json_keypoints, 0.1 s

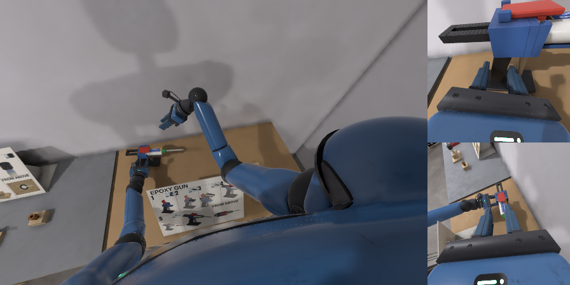R 623 2 367, 25 72 -64, 92 -38 -6, 28. L 674 201 64, 92 -19 -34, -29 -92 -27, 40. Base. Camera 97 -28 903, 52 -22 -82, -39 -92 0
{"right": {"points": [592.9, -84.6, 444.2, 600.9, 11.3, 368.5, 645.7, -6.9, 365.6]}, "left": {"points": [563.5, 223.9, 105.4, 664.9, 173.0, 56.2, 682.6, 228.3, 72.3]}, "base": [0.0, 0.0, 0.000]}

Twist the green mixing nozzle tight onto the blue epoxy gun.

{"right": {"points": [592.6, -84.5, 444.4, 600.7, 11.4, 368.7, 645.4, -6.8, 365.9]}, "left": {"points": [545.4, 227.2, 113.5, 646.9, 176.1, 64.5, 664.6, 231.5, 80.6]}}
